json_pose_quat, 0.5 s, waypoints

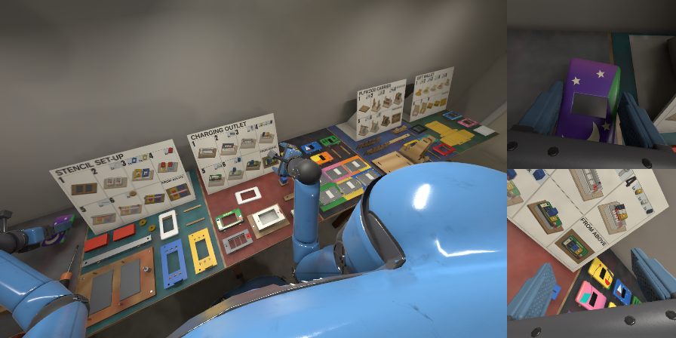R 502 -332 220, 82 -13 -55, 43 -48 76, 94. L 642 567 78, 63 -12 -77, -20 -98 -1, 69. Base. Camera 101 -32 728, 58 -26 -77, -41 -91 0
{"right": {"position": [0.502, -0.332, 0.220], "rotation": [0.289, 0.775, 0.418, 0.377], "gripper": 0.094}, "left": {"position": [0.642, 0.567, 0.078], "rotation": [0.030, 0.936, -0.093, 0.339], "gripper": 0.069}, "base": [0.000, 0.000, 0.000]}

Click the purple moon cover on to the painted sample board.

{"right": {"position": [0.502, -0.332, 0.221]}, "left": {"position": [0.549, 0.510, 0.125], "rotation": [0.065, 0.923, -0.176, 0.337], "gripper": 0.056}}
